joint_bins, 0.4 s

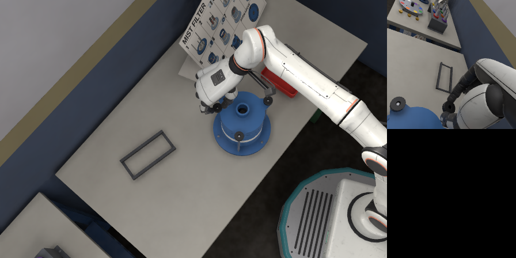R joints 26 17 71 7 91 -94, 647 -142 1097, 0 1 -100, 79 61 0, 10, tips 21 45 176, 22 89 178, 10 64 89, -15 61 79, -32 59 73. Torso joints 390. Camera 474 298 2308, 18 -27 -95, -95 -29 -9

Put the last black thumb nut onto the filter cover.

143 148 105 124 140 118 0 128 128 128 128 128 128 128 128 128 128 128 128 128 128 128 128
